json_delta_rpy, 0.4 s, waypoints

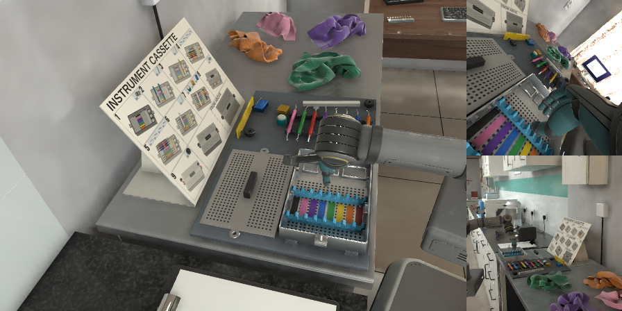R 382 252 76, 1 0 -100, 33 -94 0, 22, tips 12 22 104, 18 56 105, 3 57 105. Base. Camera 189 779 642, 48 -57 -67, -82 -56 -11

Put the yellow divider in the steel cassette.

{"arm": {"position": {"x": 71.9, "y": -50.3, "z": 29.7}, "rotation": {"roll": -0.2, "pitch": 0.3, "yaw": 27.7}, "thumb": {"thumb_x": 0.0, "thumb_y": 0.1, "thumb_z": 0.0}, "index": {"index_x": 0.0, "index_y": -0.1, "index_z": 0.0}, "middle": {"middle_x": 0.0, "middle_y": 0.1, "middle_z": 0.0}}, "base": {"forward": 0.1, "left": 0.0, "turn_left": 0.0}}
